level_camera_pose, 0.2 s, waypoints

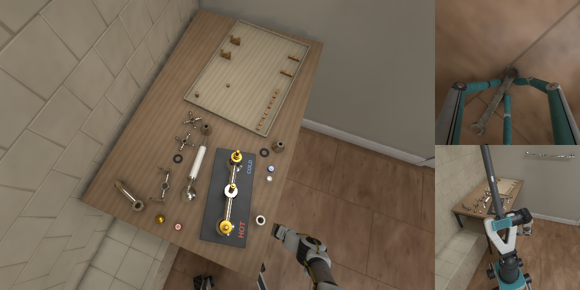R 113 1424 -22, 0 100 0, -8 0 -100, 34, tips 0 -23 200, 20 12 199, -21 12 200. Base. Camera 1443, 0 93 36, 100 0 0
R528856244500600500492500400034t500500500i500500500m500500500 B500500500

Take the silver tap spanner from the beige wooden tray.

R528857244500600501493501400034m501500500
